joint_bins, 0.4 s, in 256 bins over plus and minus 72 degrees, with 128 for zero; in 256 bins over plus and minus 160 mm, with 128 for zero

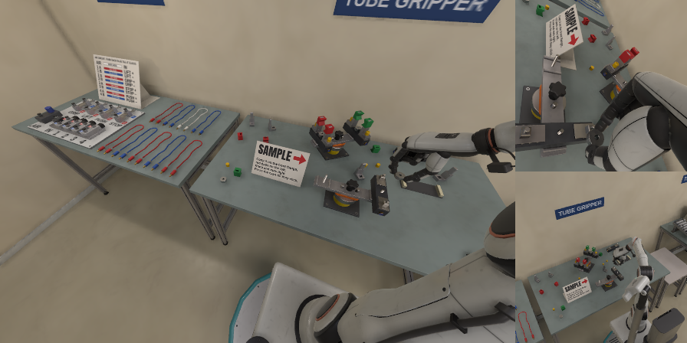R joints 30 9 95 12 90 -124, 556 -131 189, 3 -1 -100, 55 84 1, 13, tips 22 41 176, 22 86 178, 9 64 89, -15 61 80, -31 59 72. Torso joints 400. Base. Camera 13 185 643, 61 25 -76, 38 -93 0

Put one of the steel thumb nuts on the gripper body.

126 124 136 121 139 106 0 128 128 128 128 128 128 128 128 128 128 128 128 128 128 128 128 128 128 128
